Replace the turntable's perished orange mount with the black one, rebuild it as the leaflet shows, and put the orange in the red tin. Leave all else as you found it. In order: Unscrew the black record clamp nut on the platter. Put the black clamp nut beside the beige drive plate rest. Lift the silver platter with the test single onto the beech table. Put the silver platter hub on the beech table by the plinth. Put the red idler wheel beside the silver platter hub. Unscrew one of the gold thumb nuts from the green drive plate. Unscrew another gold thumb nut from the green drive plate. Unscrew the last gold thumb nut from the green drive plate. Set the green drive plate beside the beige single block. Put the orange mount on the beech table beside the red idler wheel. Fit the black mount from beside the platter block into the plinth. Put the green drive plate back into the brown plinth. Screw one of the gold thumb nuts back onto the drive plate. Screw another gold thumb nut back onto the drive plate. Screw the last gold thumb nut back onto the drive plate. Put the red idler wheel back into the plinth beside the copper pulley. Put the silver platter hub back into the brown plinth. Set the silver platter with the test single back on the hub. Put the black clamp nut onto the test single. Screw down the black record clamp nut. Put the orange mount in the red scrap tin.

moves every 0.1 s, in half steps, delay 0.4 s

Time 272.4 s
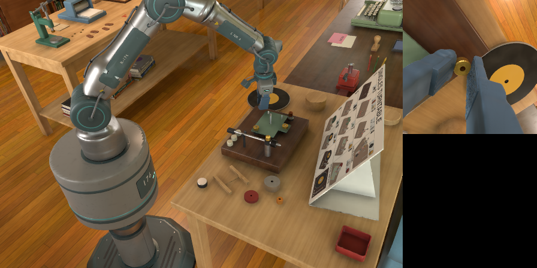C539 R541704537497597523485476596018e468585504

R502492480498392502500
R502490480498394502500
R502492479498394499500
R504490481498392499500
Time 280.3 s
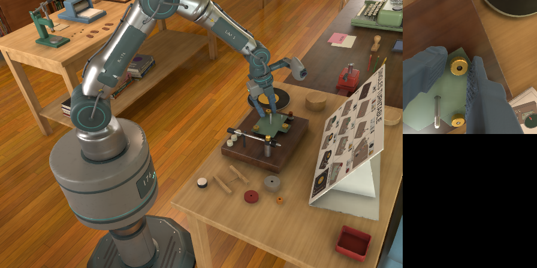C539 R549706526523597507593476530029e464581504

R486498504502386498500
R483498503502380498500
R483498499500378500500
R485500494500380500500
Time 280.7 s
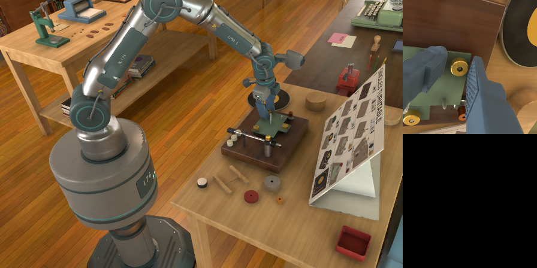C539 R547706528512597520551476583029e466583501

R485500492501380502500
R485498490501380502500
R488500487501380502500
R491500486500380500500
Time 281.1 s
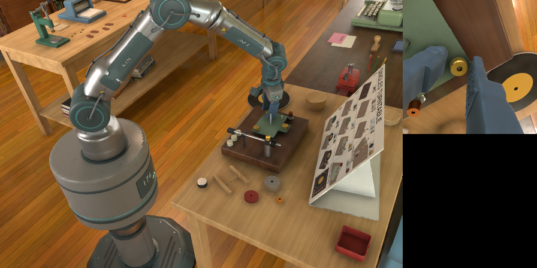C539 R544706529490597521459477588028e473589501

R495498485500378500500
R497498486500378500500
R500498486499380502500
R504498486499380501500
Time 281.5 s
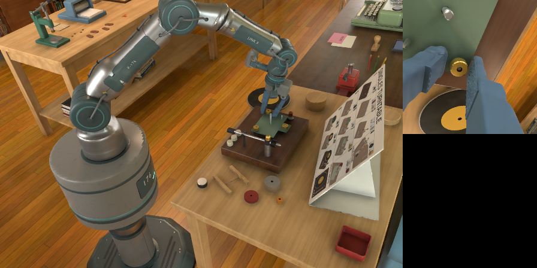C539 R542706526478597508409476534028e476594503

R507498487497380499500
R509498489498380499500
R512496493498380498503
R513498496498380500503
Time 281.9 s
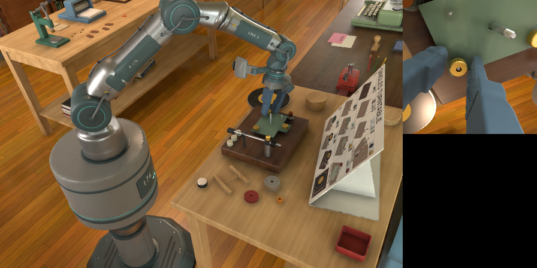C539 R543706523480597488417477450028e476596508

R513498499498386499495
R507500500498424499500
R499502501499470499483
hold
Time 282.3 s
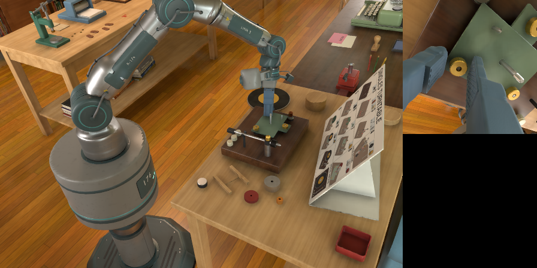C539 R545706521497597477487476404031e472592511

R497502500
hold
R497502500500502500493
R496502498500502500504
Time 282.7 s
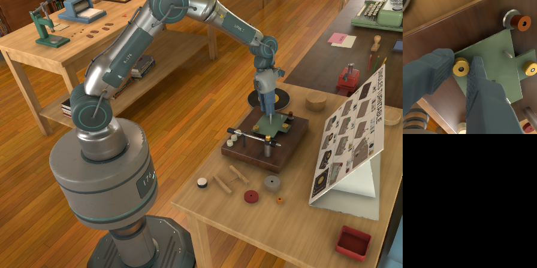C539 R547707522508597477531476408020e469588512

hold
hold
hold
hold
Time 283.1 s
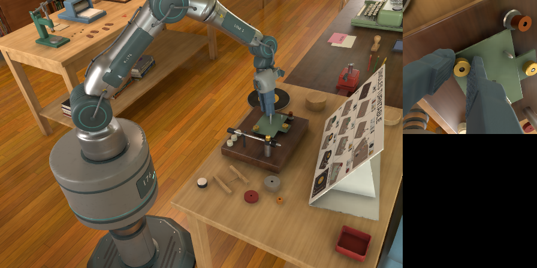C539 R547707522508597477531476408019e469588512

hold
R493502497500552500500
R488502496500602500500
R486502500500620500500
R486502503500622500500
R485502505502622501500
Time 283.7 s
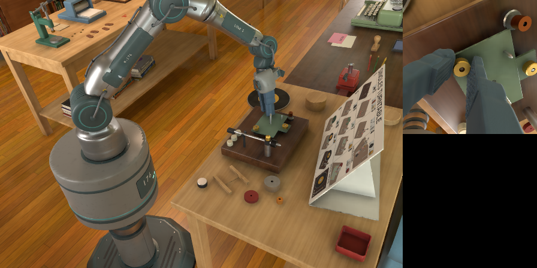C539 R547707522508597477531476408019e469588512

R487502506502622500504
R489502509502624500500
R493502510500624500500
R495502512500622500500
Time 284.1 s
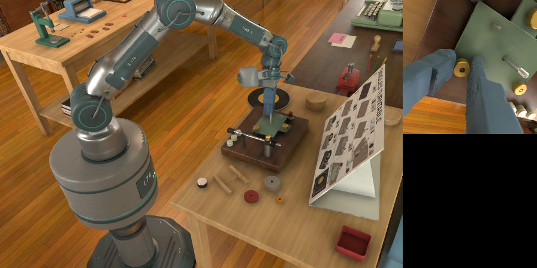C539 R544707523487597479446475419018e475595511

R498502513500622500500
R502502511502622501500
R504502511502622501500
R506502509502624500500
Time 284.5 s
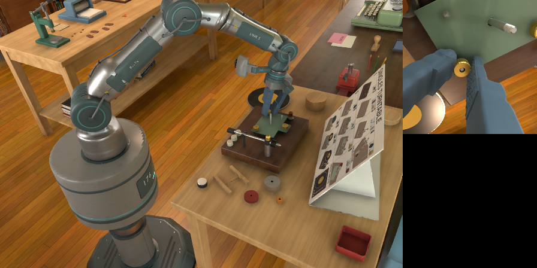C539 R543707525476597498403476491018e478597506

R508502508500624500500
R510502505500622500500
R512502500500622500500
R511502498500622500500
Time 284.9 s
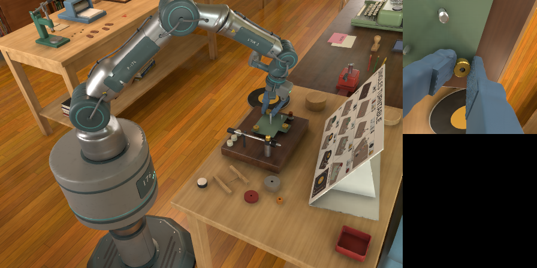C539 R543707527481597515425476561018e476594502

R511502495500622500500
R509502493500614500500
R508502491502604500500
R506502492502596500500
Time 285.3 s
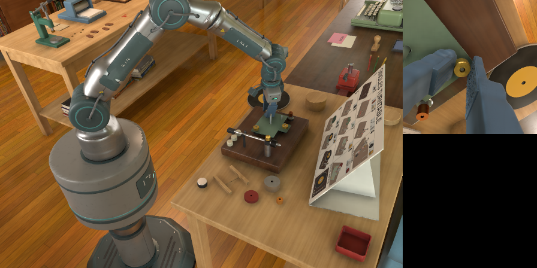C539 R546707528500597524501476597018e471587500

R504502489500594500500
R502502489500592500500
R500502488502590499500
R498502489502590499500
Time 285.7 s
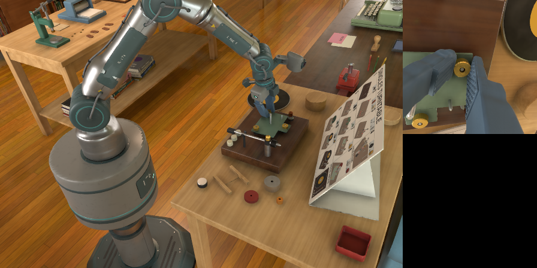C539 R548707527518597516572476565018e466582502

R498502487500594500500
R496502488500602500500
R493502489500602500514
R495500491500570500505
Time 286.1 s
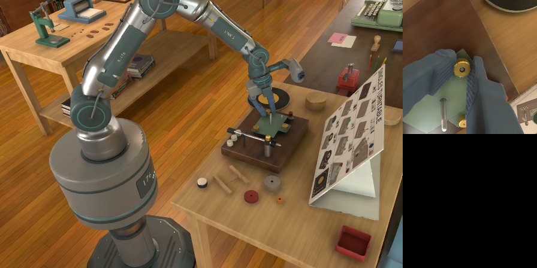C539 R549707525524597500597476498018e464582506

R498496494500524500510
R504496500500466500500
R507496505500418500500
R504494508500402498500
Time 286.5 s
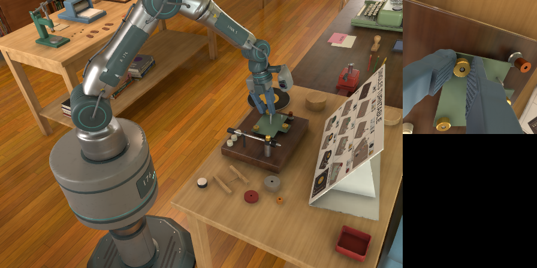C539 R548707523519597486577476441018e465584510

R501494508502404498500
R499496508503406499500
R498500508501408498500
R496500507501410498500
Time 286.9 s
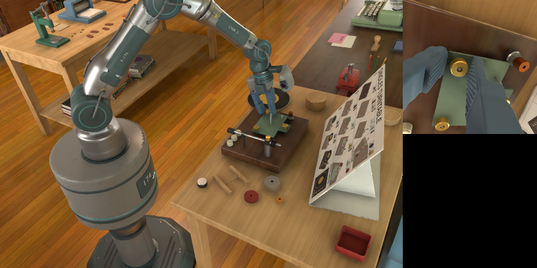C539 R549707524521597489587476456028e465583509

R494500508500408500500
R494500506502406499500
R490500508502404499500
R487500507502394500500
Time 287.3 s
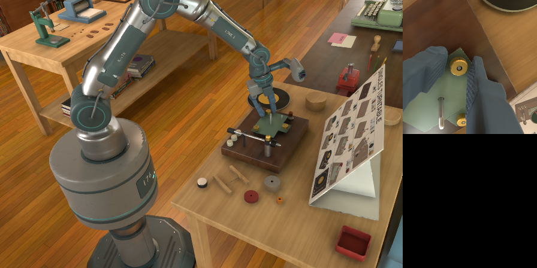C539 R549706526523597506595476522028e464581504

R486500504502384500500
R485500501502380498500
R485500500503380499500
R482500497503378500500
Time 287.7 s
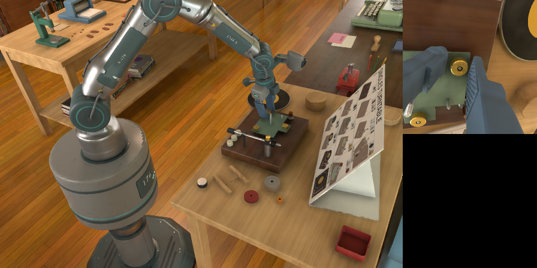C539 R547706529512597520552477582028e467584501

R486500493501378502500
R487500489501380502500
R488500489501380502500
R491500488500378502500
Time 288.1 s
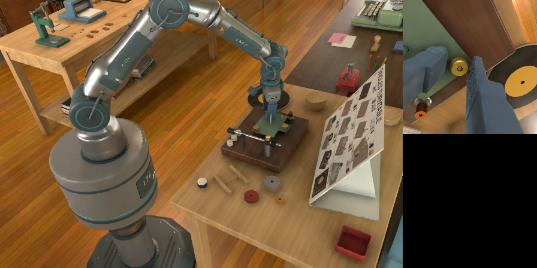C539 R544706529493597522469477592028e473589501

R494500487500378502500
R497500486500378500500
R501500486500378500500
R503500485498380501500
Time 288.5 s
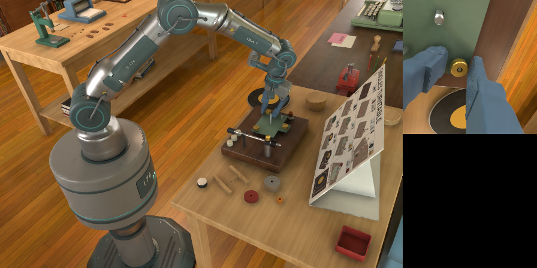C539 R542706526478597508409477534028e477595505

R505500488499380503500
R508498490498378501500
R511494491498378498503
R511496496498380498500
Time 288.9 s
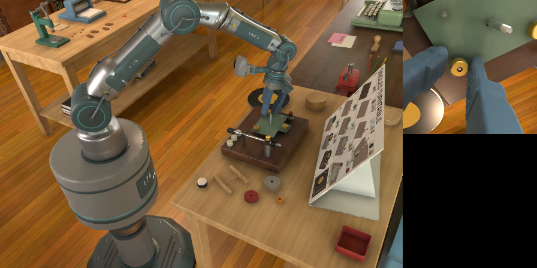C539 R543706523479597490411477459028e476595508

R511500500498386499494
R506502502498426499500
R500502500497472500484
R497504500497496500500
